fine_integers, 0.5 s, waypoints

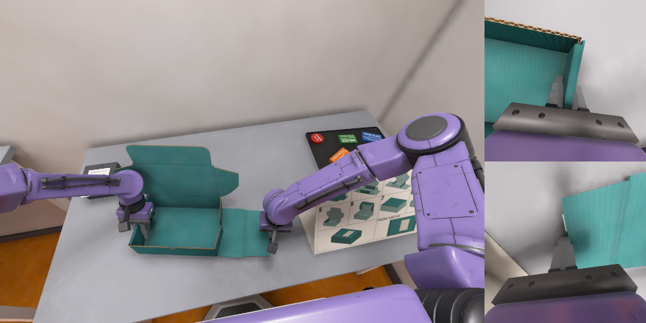R 350 -150 12, 0 0 -100, 20 98 0, 0. L 410 275 28, -35 7 -94, 19 98 0, 13. Base. Head -9 53. Camera 122 -13 741, 60 -9 -80, -16 -99 0
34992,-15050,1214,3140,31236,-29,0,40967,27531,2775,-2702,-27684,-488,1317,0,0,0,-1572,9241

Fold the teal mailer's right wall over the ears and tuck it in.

35285,-13997,4910,3152,31213,751,0,40890,27654,2496,-2534,-27475,-512,0,-1,0,-4,-1571,9239
